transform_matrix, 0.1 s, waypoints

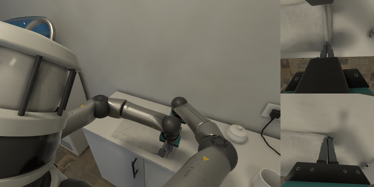R 577 -132 57, 31 2 -95, 5 -100 0, 3. L 428 -137 59, 24 2 -97, 5 -100 -1, 3. Camera 18 -227 676, 70 41 -58, 48 -88 -4
right matrix: 0.949 0.049 0.313 0.577 0.046 -0.999 0.016 -0.132 0.313 0.000 -0.950 0.057; gripper: 0.003
left matrix: 0.969 0.050 0.243 0.428 0.047 -0.999 0.018 -0.137 0.244 -0.006 -0.970 0.059; gripper: 0.003

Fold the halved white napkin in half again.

right matrix: 0.951 0.052 0.305 0.577 0.047 -0.999 0.024 -0.132 0.306 -0.008 -0.952 0.063; gripper: 0.005
left matrix: 0.969 0.057 0.240 0.428 0.053 -0.998 0.023 -0.137 0.241 -0.009 -0.970 0.065; gripper: 0.005
